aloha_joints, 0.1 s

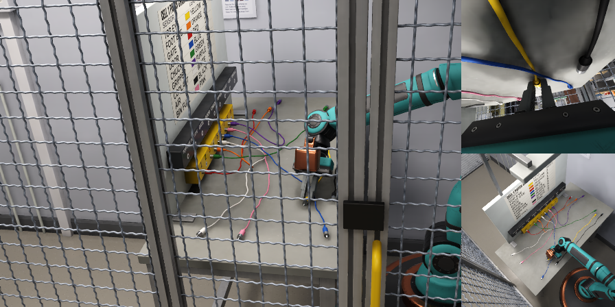R joints -13 -17 132 51 72 -108, 410 249 17, -14 72 -68, -98 -19 0, 13. Camera -253 1452 901, 54 -70 -47, -82 -57 -9
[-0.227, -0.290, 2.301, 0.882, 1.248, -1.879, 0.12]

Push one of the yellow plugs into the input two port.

[-0.228, -0.297, 2.289, 0.878, 1.257, -1.861, 0.00]
